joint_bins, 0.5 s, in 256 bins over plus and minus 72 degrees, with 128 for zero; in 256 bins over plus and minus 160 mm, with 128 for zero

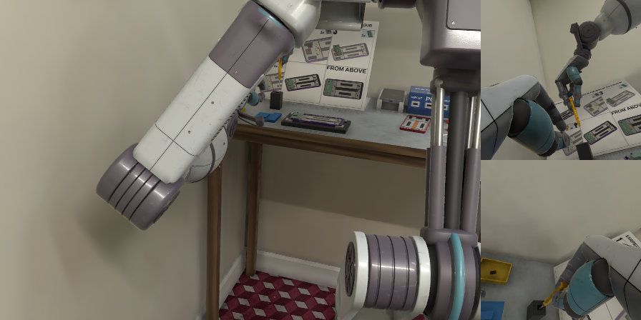R joints 120 4 -105 81 -102 39 -146, 743 315 986, 0 7 -100, 60 80 6, 0, tips 22 46 153, 24 69 155, 9 56 79. L joints 0 34 8 117 24 14 24, 608 361 906, 88 -31 -36, -41 -10 -91, 0, tips 22 -45 154, 25 -71 155, 9 -55 93. Torso joints 462. Base. Camera -817 214 1254, 92 13 -37, 15 -99 3

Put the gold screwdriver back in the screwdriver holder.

127 126 128 125 127 127 129 0 127 123 130 127 132 130 128 128 128 128 128 128 128 128 128 128 1 128 128 128 128 128 128 128 128 128 128 128 128 128
